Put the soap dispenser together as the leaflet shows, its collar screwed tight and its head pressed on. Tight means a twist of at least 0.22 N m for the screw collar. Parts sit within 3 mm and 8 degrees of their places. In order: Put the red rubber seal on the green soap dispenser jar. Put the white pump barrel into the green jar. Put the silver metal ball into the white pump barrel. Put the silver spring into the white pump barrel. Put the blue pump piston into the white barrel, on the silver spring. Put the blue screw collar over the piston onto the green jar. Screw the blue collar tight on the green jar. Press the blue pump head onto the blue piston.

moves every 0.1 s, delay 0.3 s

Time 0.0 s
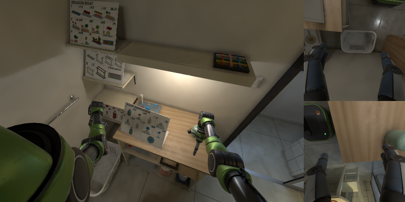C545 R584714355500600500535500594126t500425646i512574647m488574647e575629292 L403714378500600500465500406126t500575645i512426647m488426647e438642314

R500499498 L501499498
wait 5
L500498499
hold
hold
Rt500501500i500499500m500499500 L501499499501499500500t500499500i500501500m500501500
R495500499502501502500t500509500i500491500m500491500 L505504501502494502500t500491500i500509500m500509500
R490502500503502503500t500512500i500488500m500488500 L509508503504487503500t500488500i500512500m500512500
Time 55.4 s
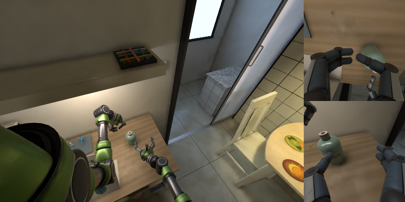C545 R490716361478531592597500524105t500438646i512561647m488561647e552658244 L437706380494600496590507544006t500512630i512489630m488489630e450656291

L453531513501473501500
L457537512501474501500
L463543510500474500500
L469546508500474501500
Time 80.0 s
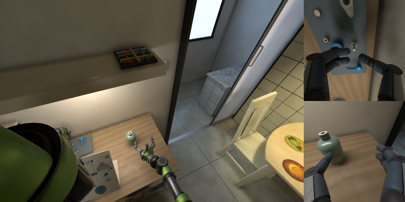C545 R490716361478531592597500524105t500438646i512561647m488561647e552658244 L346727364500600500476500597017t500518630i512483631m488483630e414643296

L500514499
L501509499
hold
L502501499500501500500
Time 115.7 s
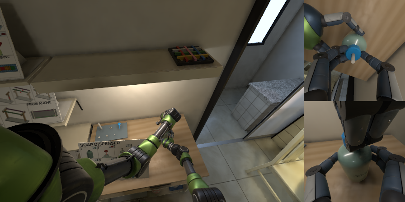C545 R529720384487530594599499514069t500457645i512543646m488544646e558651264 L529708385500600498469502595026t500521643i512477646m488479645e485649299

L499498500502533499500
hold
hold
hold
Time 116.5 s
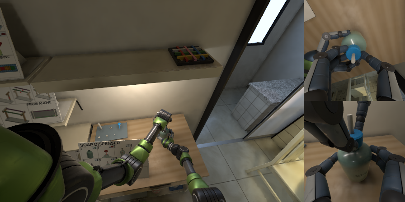C545 R529720384487530594599499514069t500457645i512543646m488544646e558651265 L529708386500600499537501593026t500522644i512478646m488479645e478652295

Lt500501500i500499500m500499500
Lt500502500i500498500m500498500
Lt500503500i500497500m500497500
Lt500503500i500496500m500497500
Lt500503500m500497500
hold
Lt500502500m500498500
Lt500502501i500499500m500498500
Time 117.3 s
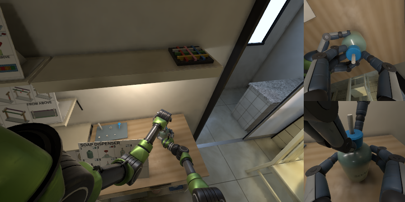C545 R529720384487530594599499514069t500457645i512543646m488544646e558651265 L529708386500600500537501593034t500526644i512474646m488475646e478652295

L500499499500498500500t500503501i500499500m500498500
L500499499500483500500i500499500
L499500499500465500500i500499500m500498501
L499500499500450500500
L499500499501442500500
L500499499501439500500
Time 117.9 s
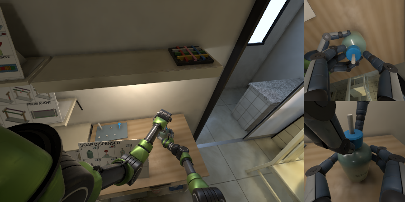C545 R529720384487530594599500514069t500457645i512543646m488544646e558651265 L529708386500600499533501594042t500530645i512471646m488471646e479652295

L500498500501438501500
L500498500501438501500
L499498500501437501500
L499498499501437501500
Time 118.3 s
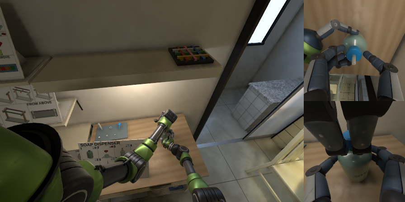C545 R529720384487530594599500514069t500457645i512543646m488544646e558651265 L528708385501600498477502597043t500530645i512471646m488470647e483650298

L499498499501440501500
L500497499500455501500
Lt500497500i500503500m500504499
L499498499500488501500t500490500i500510500m500511499
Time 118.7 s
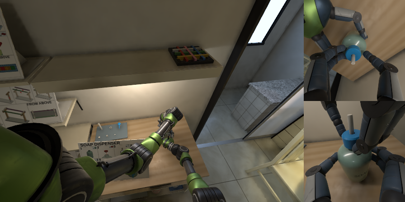C545 R529720384487530594599500514069t500457645i512543646m488544646e558651265 L528708385501600500417501555043t500530645i512471646m488470647e492641308

L499499498500498501500t500495499i500504499m500505499
L500500499500515500500t500499500i500501500m500501500
L500500499500534500500t500498500i500501500m500501500
L500500499500550500500t500490497i500509498m500509498
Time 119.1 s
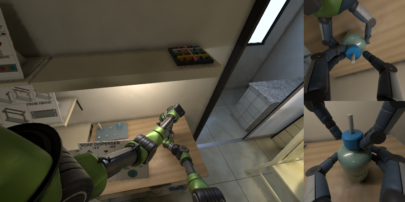C545 R529720384487530594599500514069t500457645i512543646m488544646e558651264 L528708385501600500404501528036t500527645i512474647m488473646e495637311

L500499499500558500500t500480493i500517495m500516495
L500499500501561500500t500475489i500521493m500520493
L500499500501562500500
L500499500501562500500
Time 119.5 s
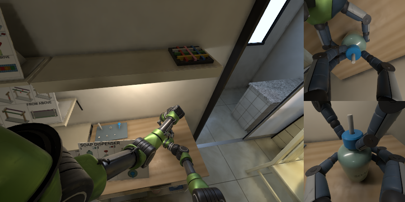C545 R529720384487530594599499514069t500457645i512543646m488544646e558651264 L529708385501600499414501552030t500523645i512476646m488476646e492641307

L500498499501562500500
L500498499501562499500
L500499499502560499500t500481493i500515495m500516495
L500498500502545499500t500492498i500506499m500506499
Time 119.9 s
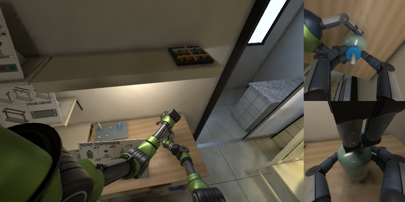C545 R529720384487530594599500514069t500457645i512543646m488544646e558651264 L529708385500600498472502596027t500522644i512478646m488477646e483650298

L500498500502527499500t500501500i500499500m500499500
Lt500502500i500498500m500498500
Lt500502500i500497500m500497500
Lt500503500i500496500m500496500
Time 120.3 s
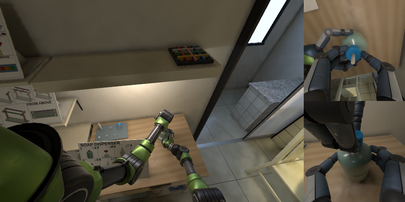C545 R529720384487530594599499514069t500457645i512543646m488544646e558651265 L529708385499600499530501596029t500523644i512478646m488477646e479652295

Lt500505500i500495500m500495500
hold
Li500497500
Lt500502501
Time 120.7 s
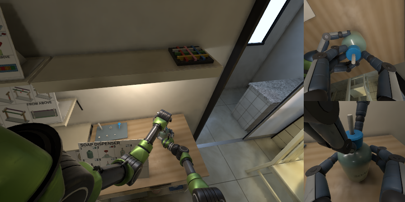C545 R529720384487530594599499514069t500457645i512543646m488544646e558651265 L529708386500600500536500593034t500526645i512475646m488474646e478653295

L500500499500498500500
L500500499500483500500
L499500499499465500500
L499499499500450500500
L499499499500443500500
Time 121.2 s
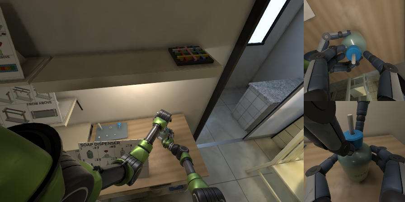C545 R529720384487530594599499514069t500457645i512543646m488544646e558651265 L529708386500600500535500594044t500531645i512470646m488470646e478652295

L500499500501440501500
L499498500501438501500
L499499500501438501500
L499498500501438501500
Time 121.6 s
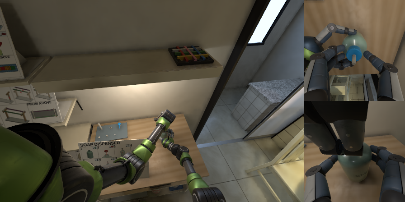C545 R529720384487530594599499514069t500457645i512543646m488544646e558651265 L528709385501600498485502599044t500531646i512470646m488470646e483650298

L499498499501438501500
L499498499501440501500
L499498499500455501500
L499498499500473501500t500496500i500503500m500503500
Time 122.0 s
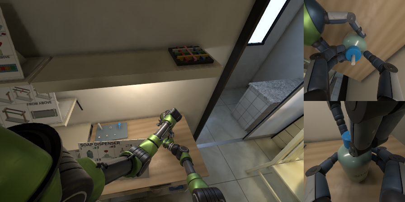C545 R529720384487530594599499514069t500457645i512543646m488544646e558651265 L528709385501600499427501568044t500531646i512470646m488470646e491643305

Lt500489500i500511500m500511500
L500499499500498500500t500494498i500504499m500504499
L500499499500515500500t500498500i500502500m500501500
L500499500500534500500t500497499i500503499m500502499
